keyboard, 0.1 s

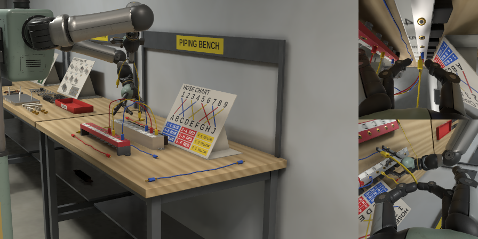R -235 208 2342, -19 70 69, -18 -72 67, 0, tips 0 -11 129, 23 77 145, 0 4 131, -23 86 142. L -213 471 2390, 27 76 -59, 91 0 42, 27, tips 0 23 145, 23 -102 129, 0 -22 147, -23 -102 129. Base. Camera 608, 0 21 98, 100 0 0

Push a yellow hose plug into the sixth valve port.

R> f8 w1 i1 e1
